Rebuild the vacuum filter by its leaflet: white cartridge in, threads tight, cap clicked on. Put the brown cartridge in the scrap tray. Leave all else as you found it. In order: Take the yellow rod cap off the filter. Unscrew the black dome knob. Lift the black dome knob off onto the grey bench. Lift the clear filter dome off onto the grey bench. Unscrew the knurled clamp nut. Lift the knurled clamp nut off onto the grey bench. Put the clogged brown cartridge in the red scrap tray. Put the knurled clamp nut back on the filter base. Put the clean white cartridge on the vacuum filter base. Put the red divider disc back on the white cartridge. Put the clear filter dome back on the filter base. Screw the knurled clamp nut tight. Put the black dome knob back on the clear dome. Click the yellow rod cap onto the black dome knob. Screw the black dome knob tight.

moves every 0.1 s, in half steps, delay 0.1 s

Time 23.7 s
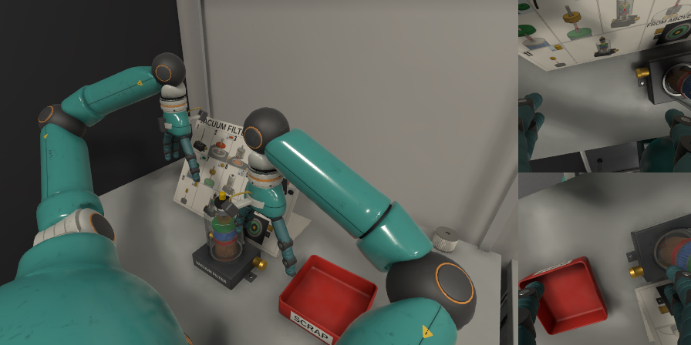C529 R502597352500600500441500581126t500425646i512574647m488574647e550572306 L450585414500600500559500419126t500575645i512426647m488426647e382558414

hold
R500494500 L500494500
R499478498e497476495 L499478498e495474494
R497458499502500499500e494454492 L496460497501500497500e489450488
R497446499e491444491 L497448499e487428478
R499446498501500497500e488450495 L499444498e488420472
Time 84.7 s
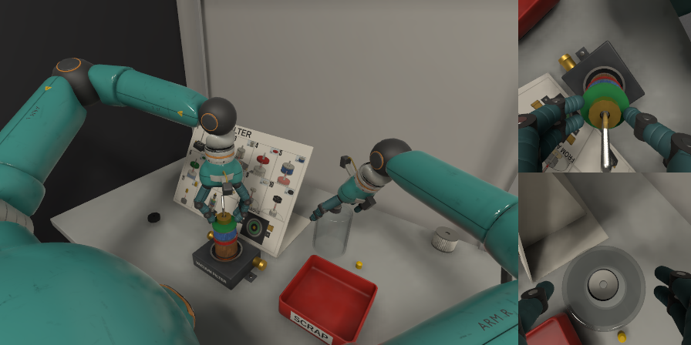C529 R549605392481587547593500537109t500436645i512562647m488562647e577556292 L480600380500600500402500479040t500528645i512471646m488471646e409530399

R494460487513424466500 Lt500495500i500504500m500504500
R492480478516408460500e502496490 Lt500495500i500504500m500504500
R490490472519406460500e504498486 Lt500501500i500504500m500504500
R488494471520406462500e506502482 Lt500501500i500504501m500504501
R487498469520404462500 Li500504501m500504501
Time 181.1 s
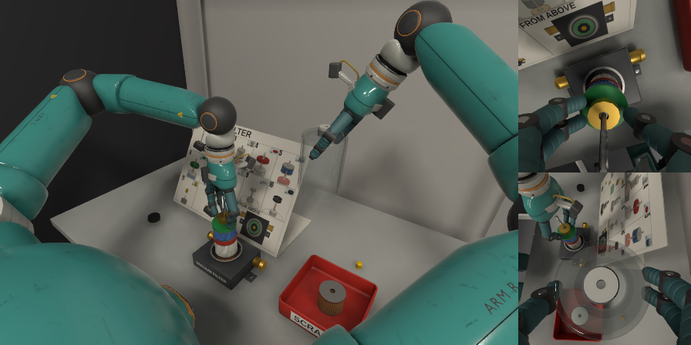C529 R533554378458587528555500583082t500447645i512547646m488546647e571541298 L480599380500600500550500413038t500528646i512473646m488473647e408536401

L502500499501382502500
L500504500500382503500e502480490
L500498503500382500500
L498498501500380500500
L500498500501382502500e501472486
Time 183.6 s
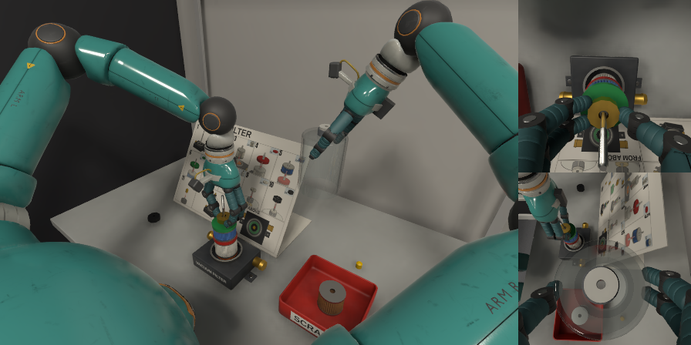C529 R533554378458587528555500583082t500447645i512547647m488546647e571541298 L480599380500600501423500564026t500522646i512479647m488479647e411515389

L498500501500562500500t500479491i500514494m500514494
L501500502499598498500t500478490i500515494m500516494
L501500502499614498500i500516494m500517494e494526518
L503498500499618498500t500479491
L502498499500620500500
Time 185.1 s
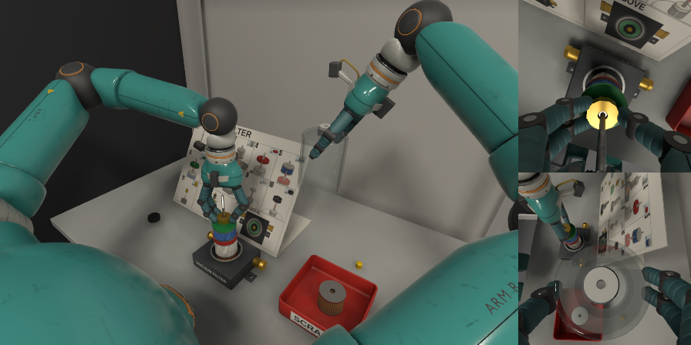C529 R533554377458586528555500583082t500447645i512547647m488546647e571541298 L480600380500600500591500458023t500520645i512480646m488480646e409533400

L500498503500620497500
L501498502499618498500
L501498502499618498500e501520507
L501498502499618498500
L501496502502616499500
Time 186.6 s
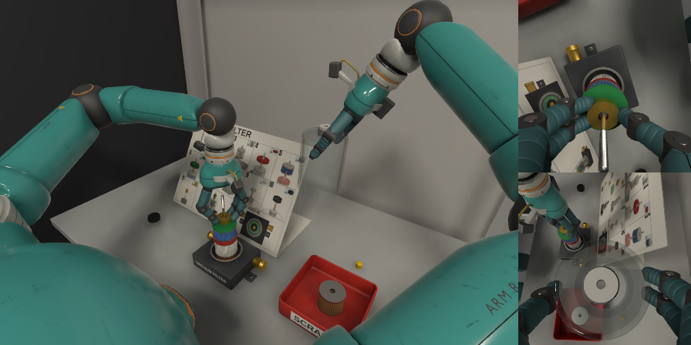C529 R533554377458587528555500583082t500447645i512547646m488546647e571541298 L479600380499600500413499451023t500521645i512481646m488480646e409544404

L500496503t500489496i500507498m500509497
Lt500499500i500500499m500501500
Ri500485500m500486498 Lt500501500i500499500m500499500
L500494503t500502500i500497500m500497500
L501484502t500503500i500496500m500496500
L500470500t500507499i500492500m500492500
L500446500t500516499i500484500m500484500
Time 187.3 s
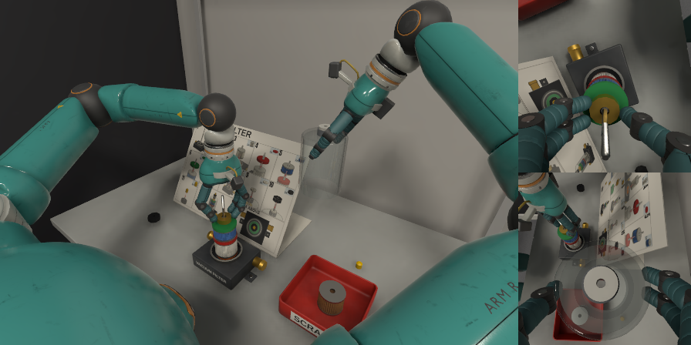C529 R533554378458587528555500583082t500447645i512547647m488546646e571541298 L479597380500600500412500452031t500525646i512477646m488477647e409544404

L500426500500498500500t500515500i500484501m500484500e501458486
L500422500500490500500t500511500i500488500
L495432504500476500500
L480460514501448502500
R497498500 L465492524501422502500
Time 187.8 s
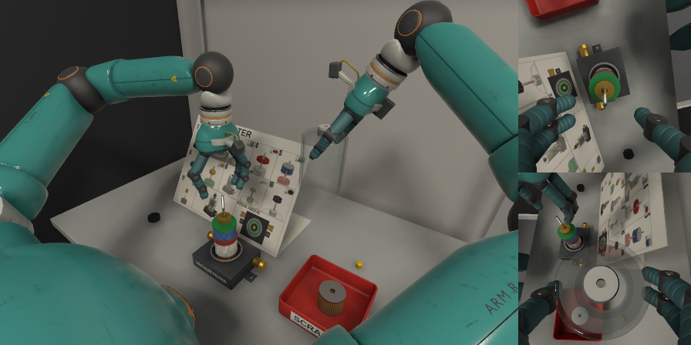C529 R533554378458587528555500583082t500447645i512547647m488546646e571541298 L479579381500600500420500440063t500541646i512461646m488460647e408535401

R490496501 L459512529500408500500e451488497
R477494501 L459520529500402500500
R455490499 L459524529500400500500
R435490500 L459528529500398500500
R413484500 L461528528501398502500e452500496
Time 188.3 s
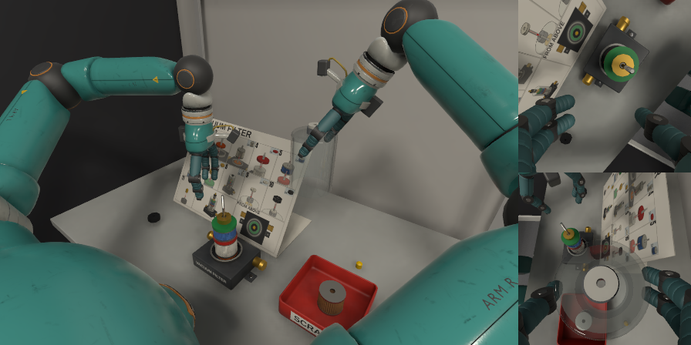C529 R526553378458587528555500583082t500447645i512547647m488546646e570540299 L468583389500600500496500400064t500541646i512460646m488460647e396532400

R399482499 L461528528501398502500e458498494
R394484498 L461528528500400500500e458502494
R392486500 L461528528500400500500e455504493
R393494501 L461530528500398500500e459504492
R398500500 L462528527501398502500e462504493
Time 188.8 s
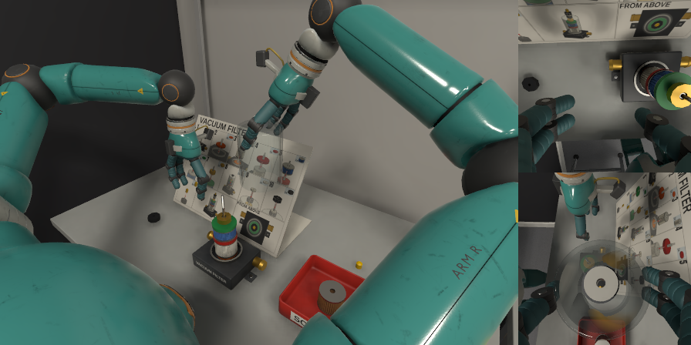C529 R499549378459587528555500583082t500447645i512547647m488546646e563535308 L457591396500600500579500439064t500541646i512460646m488460647e384533399

R413510500 L462528527501400502500e465506493
R433524499 L462530527500400500500e465510493
R465542499 L465532527500398500500e467508492
R489556499 L465532527501398502500e468504490
R500566500 L465530527501400502500
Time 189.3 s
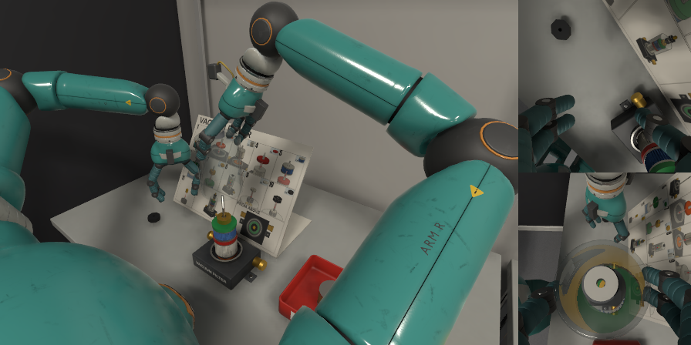C529 R481555378459587528555500583082t500447645i512547647m488546646e556533316 L448599403500600500598500520064t500541646i512460646m488460647e374535397

R500574500e517528496 L462530527500400500500
R500578500 L462532527500398500500
R499574498 L462532527501398502500
R502564499 L464532528501398502500
R502548499 L465530527500400500500
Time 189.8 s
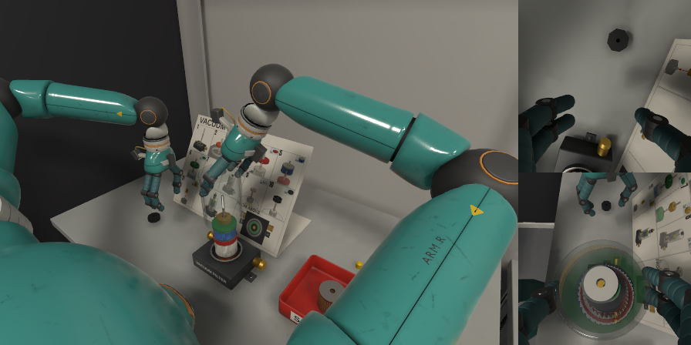C529 R481577378459587528555500583082t500447645i512547647m488546646e561542316 L436608411500600500531500595064t500541646i512460646m488460647e366538394

R500534500 L462530527500400500500e479508491
R499524498 L462532527500400500500e485504492
R499512498 L462532527501398502500
L465532527501400502500
L467530526500402500500
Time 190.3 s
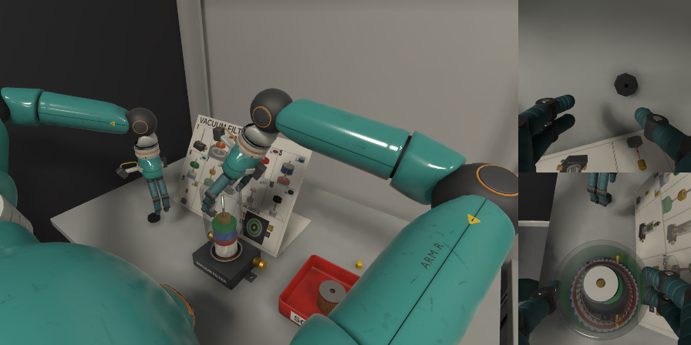C529 R481584378459587528555500583082t500447645i512547647m488546646e562547316 L426617419500600500441500581064t500541646i512460646m488460647e360540392

L468528524500408500500
L473522518500430500500
L483514511500454500500
L492508506500478500500
L498502501500494500500
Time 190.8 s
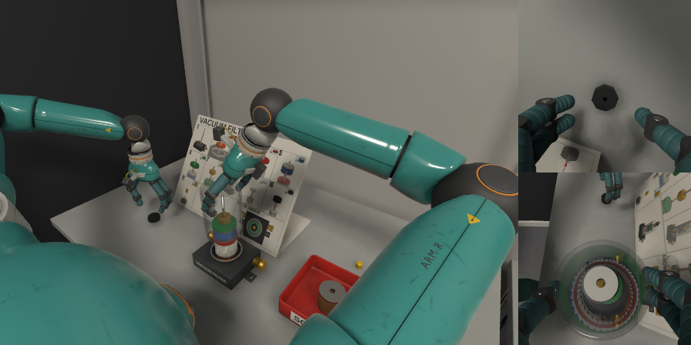C529 R481584378459587528555500583082t500447645i512547647m488546646e562547316 L420623424500600500404500528064t500541646i512460646m488460647e356543391

hold
hold
R501504502t500520499m500485498 L499512498500512500500t500496500i500504500m500504500
R503510503501500502500t500521499i500484499m500484498 L500524497500522500500t500495500i500505500m500505500e507502505
R503514503503500503500 L500532497500526500500t500495500m500505500e511500507
R503514500m500484499 L502532499500528500500t500495500i500505500m500505500
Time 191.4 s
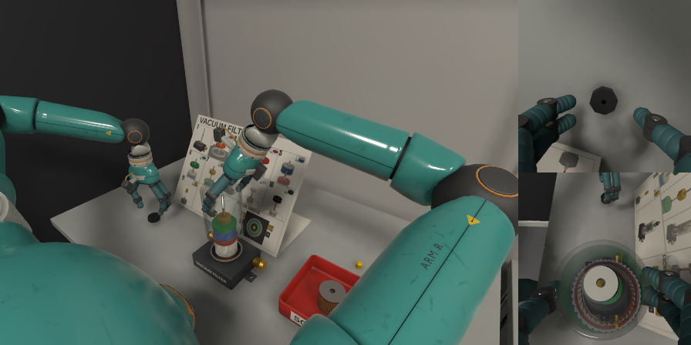C529 R481585378458586528555500583082t500447645i512547647m488546646e562547316 L419626423500600500406500535059t500539646i512463646m488462647e357543391

R502516499 L500532500500528500500t500495500i500505500m500505500
R500516500 L500528500500524500500t500495500i500505500m500505500
R500516500 L500516500502514499500t500495500i500505500m500505500
R500514500 Lt500495500i500505500m500505500
R500508500 Lt500495500i500505500m500505500
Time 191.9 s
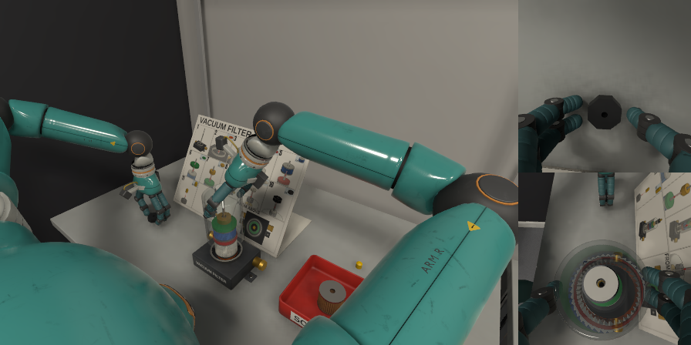C529 R481589379458586529555499583082t500447645i512547647m488546646e563550315 L420633423500600500416500554047t500533646i512469646m488468647e358545393

L500500500500500500500t500495500i500505500m500505500
L500500500t500495500i500505500m500505500
Lt500495500i500505500m500505500
Lt500495500i500505500m500505500
Lt500499500i500499500m500505500
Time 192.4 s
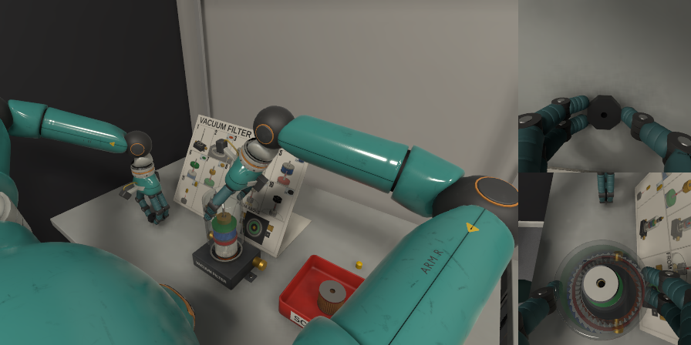C529 R481591379458586529555499583082t500447645i512547647m488546646e564551315 L420633423500600500417500555032t500525646i512476647m488476647e358545393

Lt500496499i500502499m500503499
Lt500489496i500508497m500507497
Lt500483494i500513496m500511496
L500498500t500487495i500510497m500509497
L500492500t500488496
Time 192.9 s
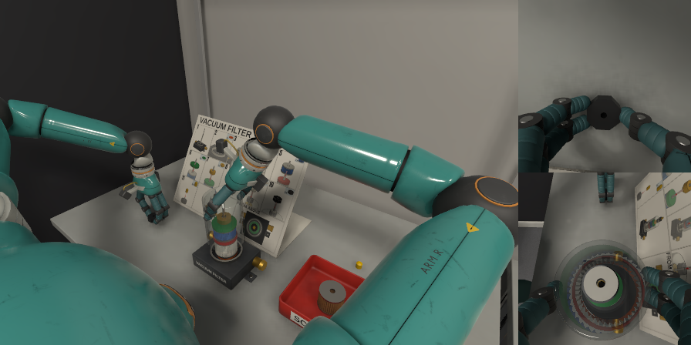C529 R481591379458586529555499583082t500447645i512547647m488546646e564551315 L420633423500600500417500555028t500523645i512477646m488478646e358545393

L500486500t500488496
L500476500m500510497
L500468500t500487495i500510497
L500472500i500511497
L500480500
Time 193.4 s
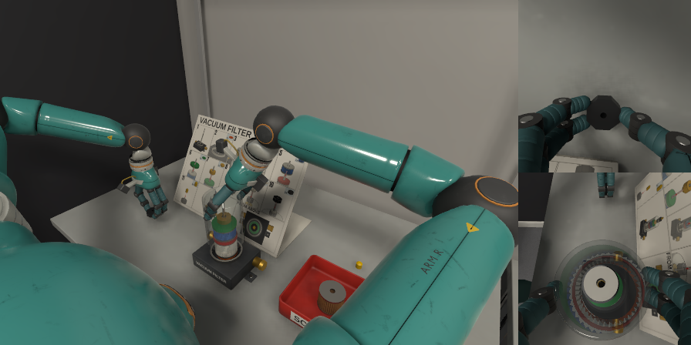C529 R481591379458586529555499583082t500447645i512547647m488546646e564551315 L420627423500600501416500555028t500523645i512477646m488478646e357544392

L500490500t500486495m500511497
hold
Li500512497
Lt500485495
L500498500m500512497
R500506500 L508488501500502500500i500513496m500512496
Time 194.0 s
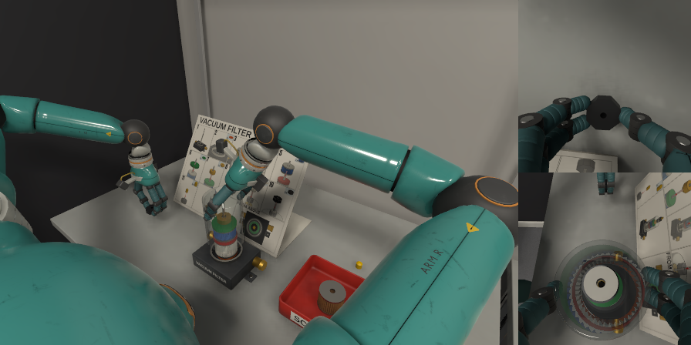C529 R481591379458586529555499583082t500447645i512547647m488546646e564551315 L420625423500600500416500555028t500523645i512477646m488478646e356543391

R500512500 L520474502500504500500t500484495m500513496
R502518499 L537448503500508500500
R502522499 L554424504500510500500t500484494
R502528499 L566408504501512502500
R500530500 L573400506500512503500e561464516
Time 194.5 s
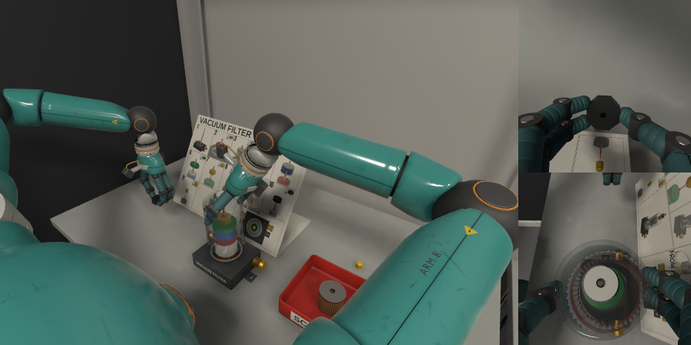C529 R481594379458586529556499583082t500447645i512547647m488546646e564553315 L427615424500600500419500559027t500522645i512477646m488478646e361540393

R499526498e502510499 L576396506498514501500e570458511
R500520500e503506497 L575398505500514500500
R500514500501500502500e503506497 L569404504502512499500
R499514498e502506499 L561418504500510500500
R502508499 L545440504500508500500
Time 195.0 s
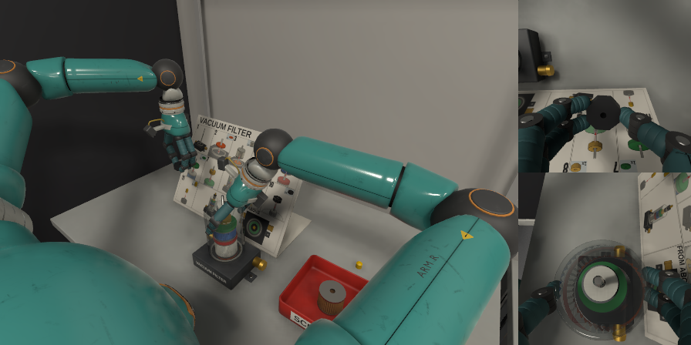C529 R481601379457586529555499583082t500447645i512547647m488546646e565556316 L447587425500600501427500569027t500522645i512477646m488478646e378530396

L527462504500506500500
L510486502
L503494500
hold
L500500500
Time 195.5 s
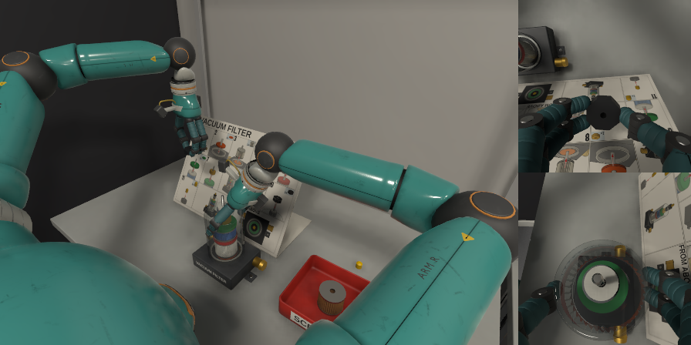C529 R481602379457585529556500583082t500447645i512547647m488546646e565556315 L454578426500600500430500572027t500522645i512477646m488478646e386527396

R500504500t500516500i500488500m500487500
Rt500505500i500496500m500496500
R499502498t500499500i500501500m500501500
Rt500498500i500502500m500502500
R500500500t500497500i500503500m500503500
Rt500496500i500504500m500504500
R500496500t500490500i500512500m500513500
R500486500i500513500m500514500
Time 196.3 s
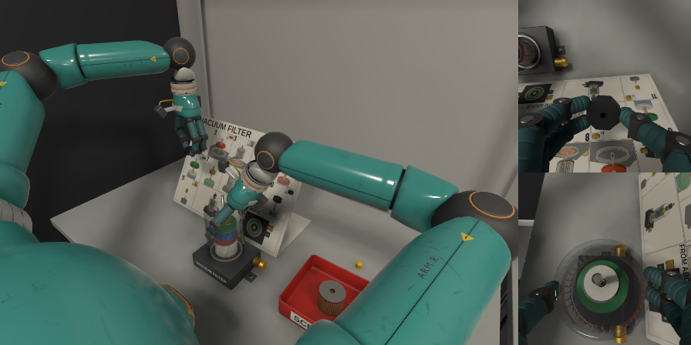C529 R481602379457585529555500583089t500444645i512550647m488550646e565556315 L454578426500600500430500572027t500522645i512477646m488478646e386527396

R500472500m500511500
R500448500t500498500
R500426500m500501500 L500500497
R500420500 L507500489
R504428499499498498500 L513500476
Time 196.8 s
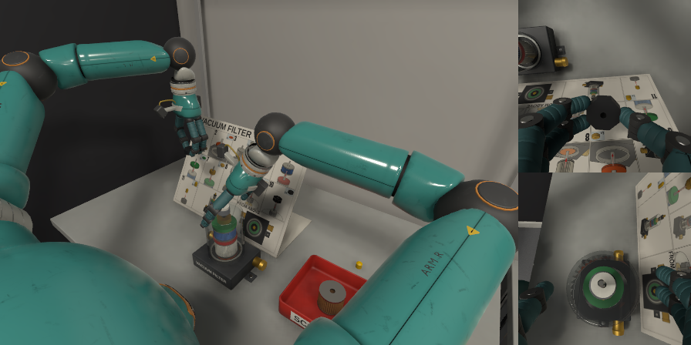C529 R481591379457585529555499583110t500436645i512563647m488563646e564551315 L454578426500600500430500572027t500522645i512477646m488478646e386527396

R523452499499494493500 L527500451
R546478498500490487500 L540500429
R576508496499484483500 L551500412
R601526496499478480500e526506465 L556498400
R614540495496476477500 L558500396
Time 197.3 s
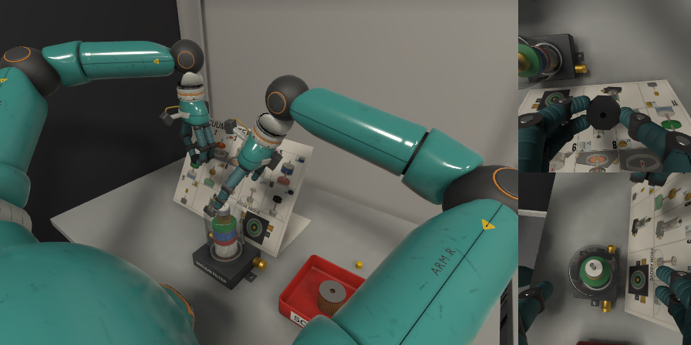C529 R491581378462589526548495587110t500436645i512563647m488563646e565546312 L462578411500600501430499572027t500522645i512477646m488478646e390524395

R615548494496474474500 L557500397e551472486
R614552495496474474500 L550500408
R615554494495474475500 L543500421
R615556494493472477500 L532500444
R614556495493472477500 L520500465
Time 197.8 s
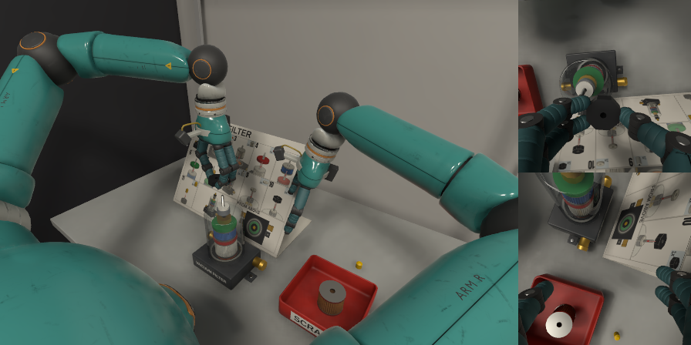C529 R519592376476596516527491596110t500436645i512563647m488563646e571551303 L476578387500600501430499572027t500522645i512477646m488478646e403518392

R611558495492472478500 L508500485
R608558495492472478500e506512492
R601552496490474479500
R588546496492478481500 L500500500
R563534497494484487500
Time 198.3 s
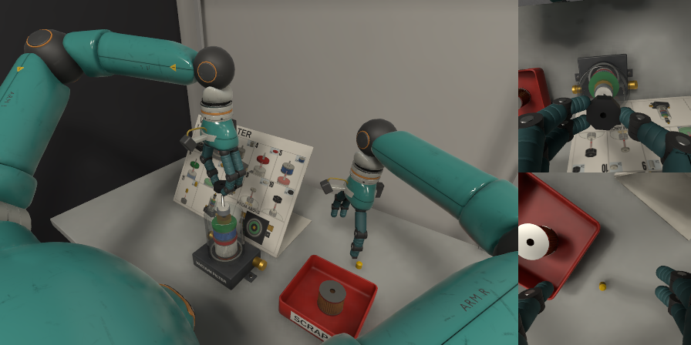C529 R550608374492600505499495600110t500436645i512563647m488563646e574556300 L480578380500600500430500572027t500522645i512477646m488478646e406517391

R538520499496490493500 L500500500
R517510499
hold
hold
hold
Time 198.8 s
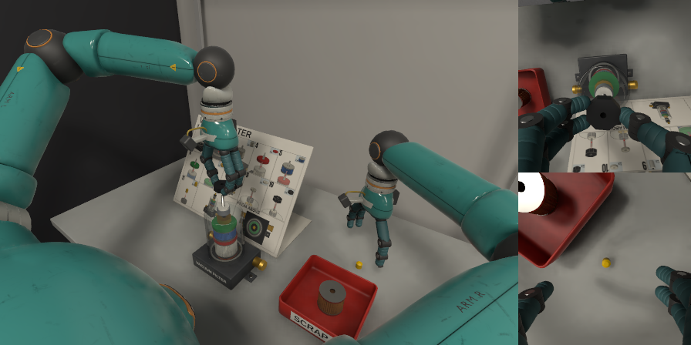C529 R563615373500600500489500599110t500436645i512563647m488563646e574558300 L480578380500600500430500572027t500522645i512477646m488478646e406517391

L500500500500492500500
L500502500500484500500
L500504500500474500500
L500504500500464500500
L500504500500466500500
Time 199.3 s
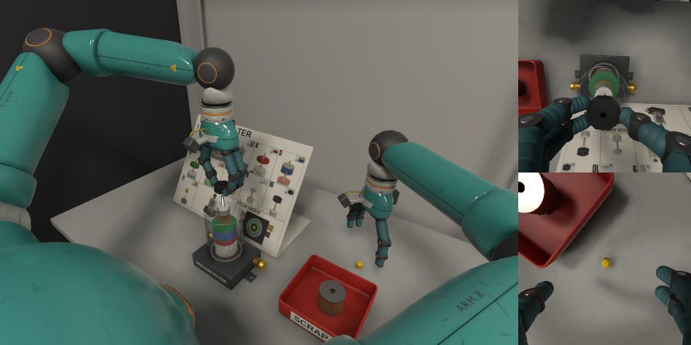C529 R563614373500600500489500599110t500436645i512563647m488563646e574558300 L480578380500600500420500561027t500522645i512477646m488478646e406517391

L500506500500474500500
L500510500500486500500
L500514500
R501500502 L500516500
L500516500
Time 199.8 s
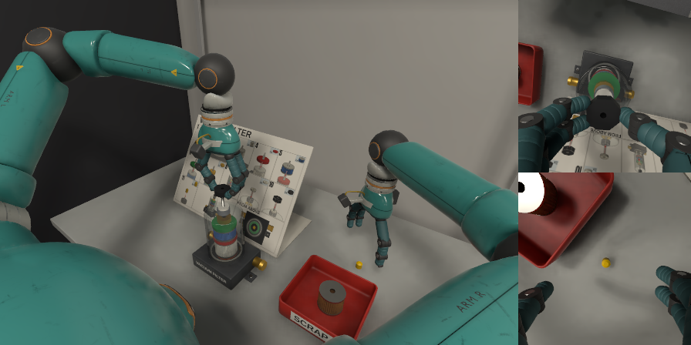C529 R563614373500600500489500599110t500436645i512563647m488563646e574558300 L480581380500600500412500547027t500522645i512477646m488478646e406516390

R500500500500498500500
hold
R500500500
hold
Rt500505500i500497499m500495500 L501502502t500482494i500516495m500515495
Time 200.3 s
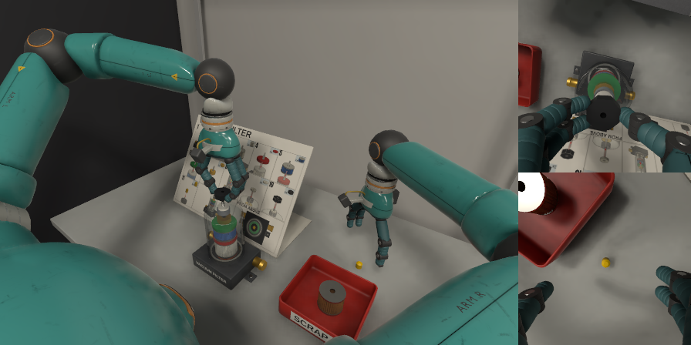C529 R563614373500600500488500599110t500436645i512563647m488563646e574558300 L479583380500600500412500547027t500522645i512477646m488478646e406517391

Rt500513500i500489499m500487500 L501512502t500481493i500517495m500516495
R500502500m500487500 L500524500i500517494m500517494
R501504502t500509500i500488500m500487500 L500526500t500480492
R501504502t500505500i500487500m500487500 L501520502m500516494
R500506500t500503500i500487500m500487500 L501510502500508500500
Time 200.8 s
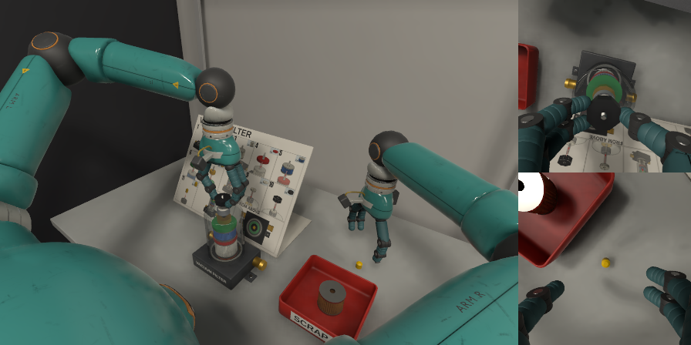C529 R563615373500600500488500599085t500448645i512551646m488549646e574558300 L479587380500600500412500547027t500522645i512478646m488479646e407518392

R500508500t500505500i500487500m500487500 L501506502500524500500
R501510502t500507500i500488500m500488500 L503506503500562500500e501510507
R501510502t500509500i500489500m500495500 L503504503500596500500
R500512500t500509500i500495500m500495500 L503504503500612500500
R500516500t500511500i500496500m500497500 L503506503499616498500
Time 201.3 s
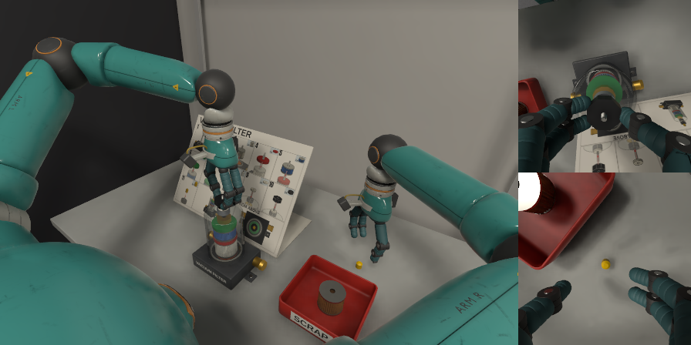C529 R563617373500600500488500599059t500457645i512533646m488533646e574559300 L480587380500600500448500585027t500523645i512478646m488479646e407521393

R500514503t500504500i500499500m500499500 L504504502499618498500
R500514503t500505499i500494499m500495499 L504504502500616500500e505522512
R500514500t500503500i500499500m500499500 L504504502500616500500
R502514499t500505500 L503504500500616500500
R501512502t500502500i500499500m500499500 L503504500499616498500
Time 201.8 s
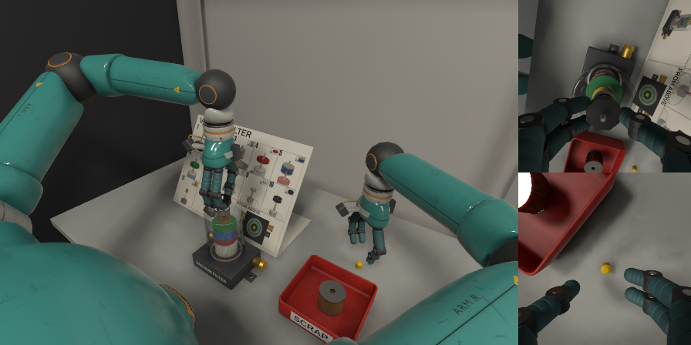C529 R563621373500600500488500599047t500465645i512529646m488530646e574561300 L480587380500600500551500586027t500522645i512477646m488479646e408528397

R501512502t500509498i500493499m500492499 L503504500499618498500e503522510
R500512500t500502500i500501500m500500501 L503504500502618499500
R500508500m500502501 L503504500502616499500
R501506502i500504501 L503504500499616498500
R501506502m500502500 L500504500499618498500e504522507
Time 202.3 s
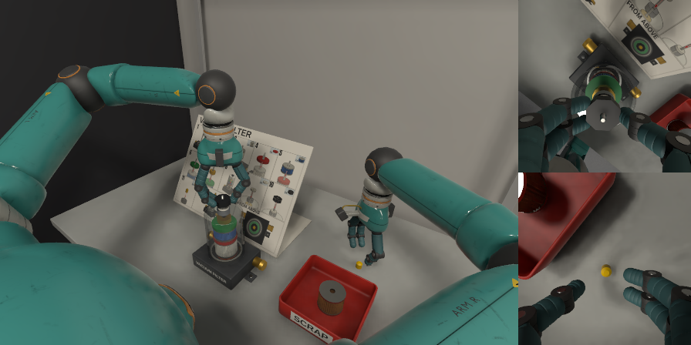C529 R563623373500600500488500599042t500470645i512529646m488529647e575562300 L480587380500600500600500496027t500522645i512477646m488478646e409534400

L500504500500618500500
L500504500500616500500
L501504502499616498500
L501504502499618498500e502518506
L501504502500618500500
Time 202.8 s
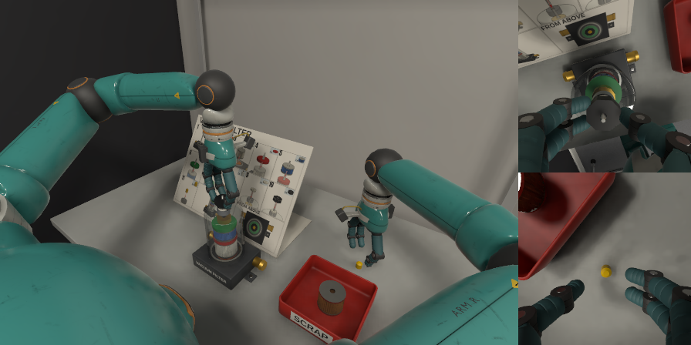C529 R563624373500600500488500599043t500470645i512530647m488530647e575563300 L480587379500600500543500410027t500522645i512478646m488478646e410540403

L501504502500616500500
R501502502 L500504503499616498500
L500504503499616498500
L501502504500618500500e505516503
L501502504500618500500e499494498
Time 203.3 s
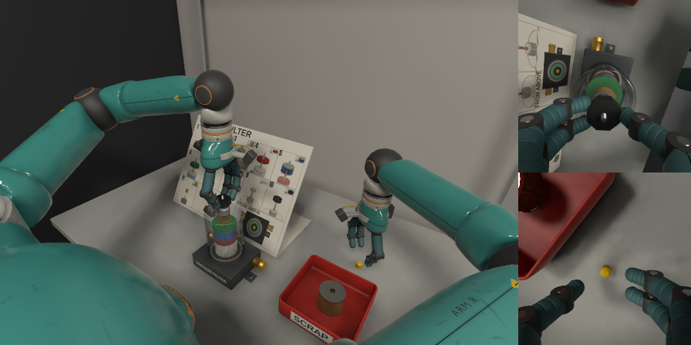C529 R563624373500600500488500599043t500469645i512530647m488530647e575563300 L479588380500600500441500419027t500523645i512478645m488479646e411546404

L501504504500616500500
L501504504500608500500e504510502
L501502504500568500500
L501502502500526500500
hold
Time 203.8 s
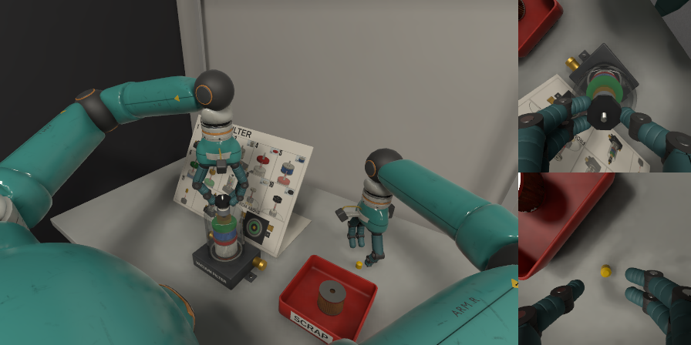C529 R563624373500600500488500599043t500470645i512530647m488530647e575563300 L479588380500600500401500490027t500523645i512478645m488479646e411547404

hold
R500510500t500504500i500496500m500495500 L501500502500498500500t500484495i500512497m500511497
R500522500i500495500 L501496502500494500500t500495498i500504499m500504499
R500530500t500504500i500495500m500495500 L501496502500484500500t500501500i500499500m500499500
R500532500t500504500i500495500m500495500 L501498502500468500500t500502500i500498500m500498500
